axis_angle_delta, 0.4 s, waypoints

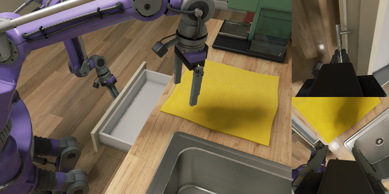R 470 -348 1050, 0 0 -100, 0 -100 0, 80. L 418 246 503, 27 -27 -92, 65 -65 38, 12. Camera 187 -805 1532, 25 68 -69, 93 -36 -1

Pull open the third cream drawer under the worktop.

right position: 0.0 0.0 0.0
left position: -1.3 1.2 -0.1; rotation: 0.66 0.75 0.01 2.4; gripper: 0.0
